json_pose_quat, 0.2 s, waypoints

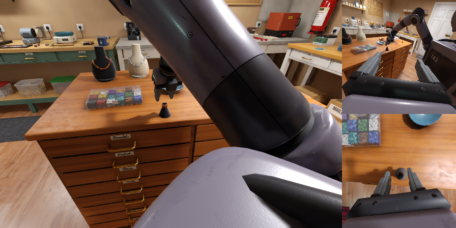R 458 -507 87, 36 -22 -91, -53 -85 -1, 46. L 422 117 272, -16 -99 -7, -99 16 -2, 94. Camera 111 -72 369, 49 -68 -55, -81 -59 0
{"right": {"position": [0.458, -0.507, 0.087], "rotation": [0.058, 0.938, -0.270, 0.210], "gripper": 0.046}, "left": {"position": [0.422, 0.117, 0.272], "rotation": [0.515, 0.471, -0.560, 0.447], "gripper": 0.094}}

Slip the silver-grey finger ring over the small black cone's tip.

{"right": {"position": [0.443, -0.499, 0.129], "rotation": [0.057, 0.938, -0.271, 0.209], "gripper": 0.086}}
